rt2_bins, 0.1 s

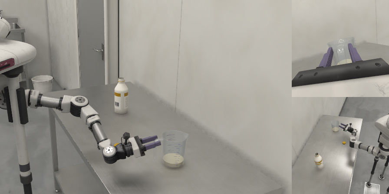R 277 -779 129, 51 -83 23, -85 -53 0, 46. Camera -1137 -1161 899, 89 28 -35, 31 -95 3

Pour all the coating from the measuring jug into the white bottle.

0 129 126 128 128 128 128 149
